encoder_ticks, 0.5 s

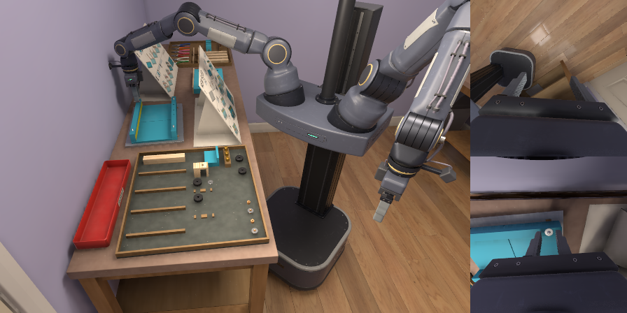R joints 47 55 -28 43 13 67 -23, 376 -717 84, -1 0 -100, -65 -76 0, 28. L joints 28 21 4 112 -29 42 -89, 377 370 141, 0 -1 -100, 100 7 0, 90. Torso joints 587. Base. Camera 1025 420 713, -60 -51 -62, -65 76 0
2586,2675,1734,2540,2201,2815,1783,28,2371,2286,2098,3327,1714,2530,1033,90,587,0,0,2048

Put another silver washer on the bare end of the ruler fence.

2533,2568,1719,2577,2170,2890,1802,28,2371,2286,2098,3327,1714,2529,1033,90,587,0,0,2048
